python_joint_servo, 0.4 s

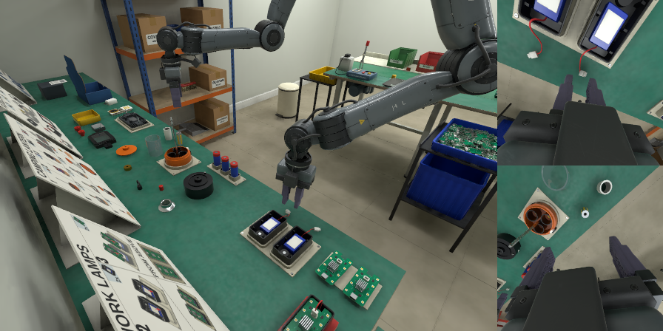R joints 18 -2 -9 79 8 -96 1, 530 -182 210, 0 0 -100, 0 -100 0, 94. L joints -30 22 -9 101 -25 -63 92, 215 282 54, 4 4 -100, 77 -64 1, 26. Torso joints 682. Base. Camera 440 815 575, -15 -81 -57, -98 18 0
right.servo_j([0.306, -0.035, -0.157, 1.370, 0.135, -1.679, 0.026])
right.gripper.move(0.094)
left.servo_j([-0.522, 0.381, -0.156, 1.756, -0.436, -1.096, 1.613])
left.gripper.move(0.026)
torso.move(0.682)
base.move(0.000, 0.000, 0.000)

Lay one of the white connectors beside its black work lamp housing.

right.servo_j([0.306, -0.035, -0.157, 1.369, 0.134, -1.678, 0.026])
left.servo_j([-0.538, 0.040, 0.171, 1.741, -0.459, -1.179, 1.887])
